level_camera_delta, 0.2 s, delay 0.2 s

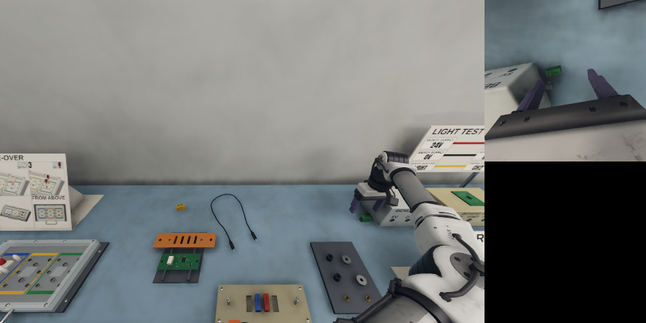R 478 535 446, 1 100 0, -100 1 -5, 83. Base. Camera 608, 0 57 82, 100 0 0

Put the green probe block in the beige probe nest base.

R501506501500500500500 B500500500
